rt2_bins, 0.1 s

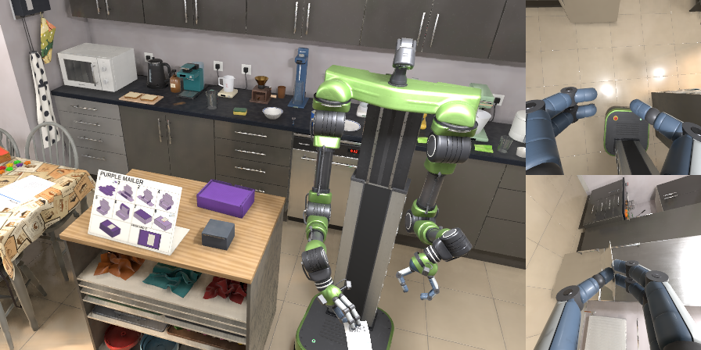R 633 86 170, 50 83 -24, 22 15 97, 0, tips 0 -7 144, 12 6 146, -12 6 146. L 422 241 171, 44 -4 -90, -1 -100 4, 41, tips 0 29 130, 12 -28 130, -12 -28 130. Base. Camera 1562 162 1249, -78 -35 -52, -43 90 4

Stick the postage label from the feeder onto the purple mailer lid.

0 128 128 128 128 128 128 255 128 128 128 128 128 128 128 128 128 128 128 128 128 128 128 172 128 128 128 128 128 128 128 128 128 128 128 128
